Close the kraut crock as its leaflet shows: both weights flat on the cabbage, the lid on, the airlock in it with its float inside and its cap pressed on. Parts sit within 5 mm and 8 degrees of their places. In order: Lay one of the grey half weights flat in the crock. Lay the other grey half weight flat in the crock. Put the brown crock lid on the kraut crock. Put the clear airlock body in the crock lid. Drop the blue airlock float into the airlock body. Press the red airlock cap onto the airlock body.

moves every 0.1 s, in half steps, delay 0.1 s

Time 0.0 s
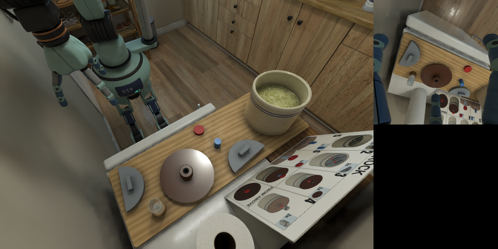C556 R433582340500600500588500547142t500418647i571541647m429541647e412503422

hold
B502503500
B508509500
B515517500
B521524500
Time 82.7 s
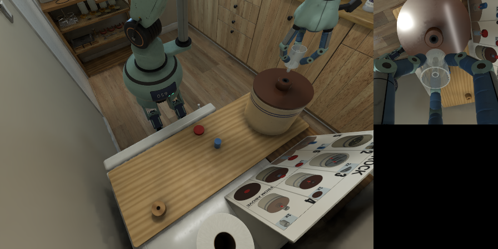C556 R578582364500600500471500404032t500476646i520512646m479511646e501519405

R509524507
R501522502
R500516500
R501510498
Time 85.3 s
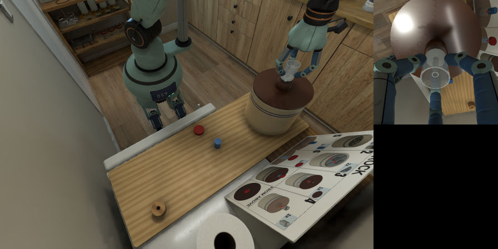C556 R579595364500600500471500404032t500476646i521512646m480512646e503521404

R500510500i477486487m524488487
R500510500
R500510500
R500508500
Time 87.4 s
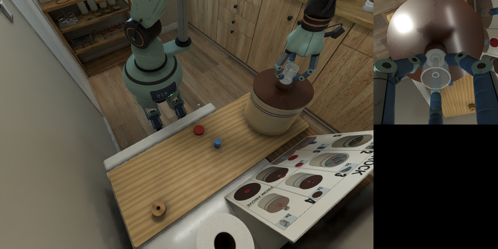C556 R579598364501600500471500404032t500476646i521512646m480512646e503521404

R500496500
R500494500
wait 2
R499498502
R499502502t500514494i482490491m518489491
Rt500505499i493496498m506496498
Rt500499500i501500500m499500500
Rt500497500i502501500m497501500
Rt500495500i504502500m496502500
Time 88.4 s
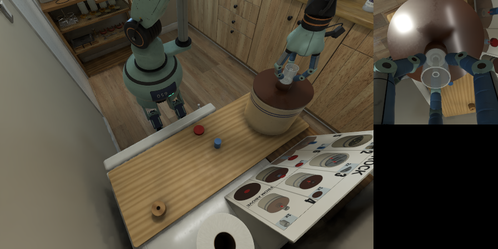C556 R579598364500600500471500404034t500475646i522512647m479513647e503521404

R500502500t500489500i509506500m490506500
Rt500492501i509506500m491505500
Rt500495500i506503500m494503500
Rt500499500i502501500m498501500
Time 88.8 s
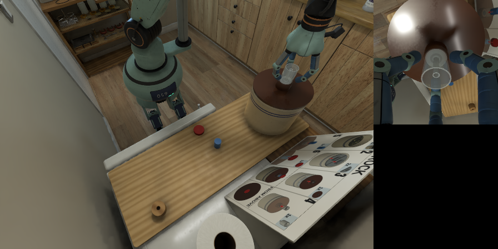C556 R579598364500600500471500404055t500465647i531518647m470518647e503521404

hold
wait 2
R500496500
R500490500
R500478500
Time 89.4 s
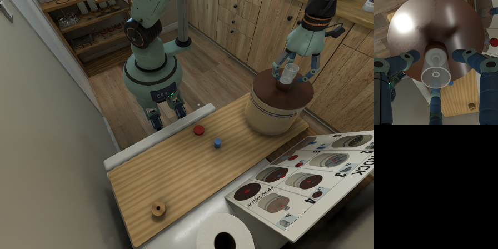C556 R579597364500600500471500404056t500464646i532518647m469518647e503521404

R500468500
R499458502
R494452498t500501500i498499500m501499500
R477452485t500500501i499500500m501500500
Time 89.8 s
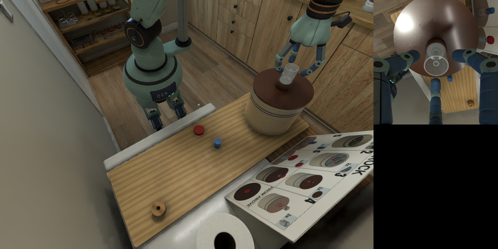C556 R579588364500600500471500404056t500464646i531518647m469518647e502520405

R454462473t500501500i498499500m502499500
R434480463i499500500m501500500
R425496456t500502500i499499500m501499500
R422502451t500501500
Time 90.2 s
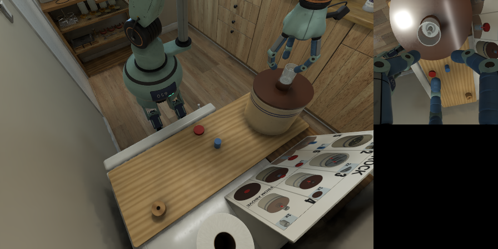C556 R565583357501600500471501404053t500466647i530517647m470517647e493515404

R425504450i498499500m501499500
R422506451i499500500
R424508454t500501500i499499500m501499500
R421506455m501500500
